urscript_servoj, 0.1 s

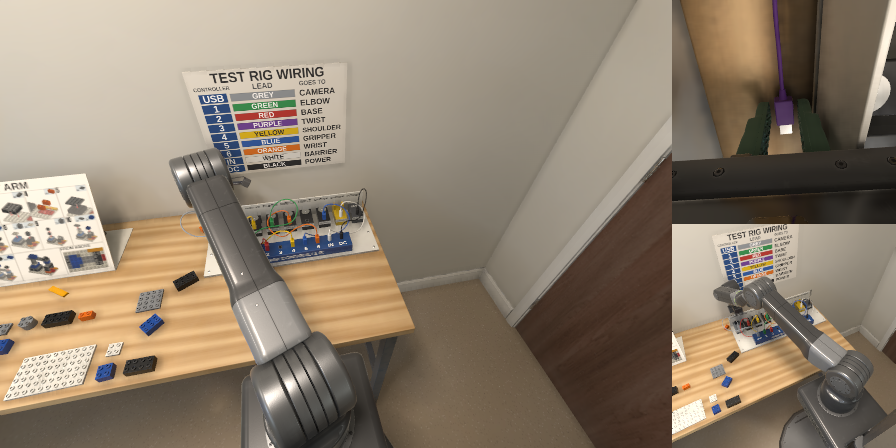R joints -20 81 28 1 74 107, 770 196 16, -5 0 -100, -100 -4 5, 25. Torso joints 530. Base. Head -12 44. Camera -86 -16 755, 70 -15 -70, -21 -98 0
servoj([-0.3529, 1.4162, 0.4837, 0.0190, 1.2847, 1.8734])
rq_move(197)
set_torso([0.530])
set_base([0.000, 0.000, 0.0000])
set_head([-0.2087, 0.7693])

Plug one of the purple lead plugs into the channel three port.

servoj([-0.3532, 1.4156, 0.4830, 0.0185, 1.2874, 1.8738])
rq_move(255)
set_base([0.000, 0.000, 0.0001])
set_head([-0.2069, 0.7669])
